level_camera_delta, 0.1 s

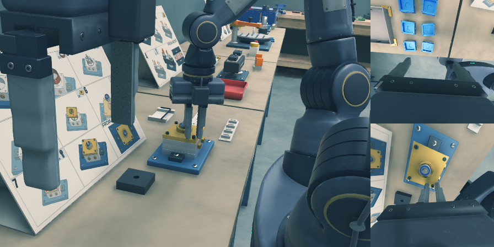R 41 324 776, 1 100 -2, 98 0 18, 15. L -65 119 267, 0 100 0, 28 0 96, 110. Base. Camera 402, 2 36 93, 100 -7 0

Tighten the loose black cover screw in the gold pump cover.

R501500501500446500500 L500500500500500500500 B500500500
